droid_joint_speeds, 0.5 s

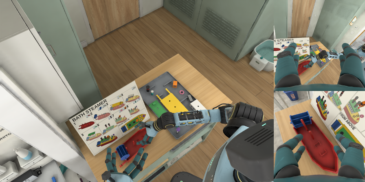R joints -2 31 -27 109 28 -48 89, 481 -128 102, 58 39 -72, 55 -84 -1, 83, tips 19 -50 131, 19 50 131, -19 49 131, -19 -49 131. L joints 22 50 -9 131 -73 54 -97, 415 74 493, 25 -95 -18, -87 -30 38, 112, tips 19 66 131, 19 -66 131, -19 -66 131, -19 66 131. Torso joints 849. Base. Camera 254 215 1241, 28 -45 -85, -89 -45 -6

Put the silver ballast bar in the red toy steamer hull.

[-0.57, 0.05, 0.51, 0.31, -0.32, -0.12, 0.52, 0.25, 0.000, 0.000, 0.000, 0.000, 0.000, 0.000, 0.000, 0.000, 0.000, 0.000, 0.000, 0.000, 0.00, 0.00, 0.00, 0.00, 0.00, 0.00, 0.00, 0.00, 0.000, 0.000, 0.000, 0.000, 0.000, 0.000, 0.000, 0.000, 0.000, 0.000, 0.000, 0.000, 0.001, 0.000, 0.000, 0.000]
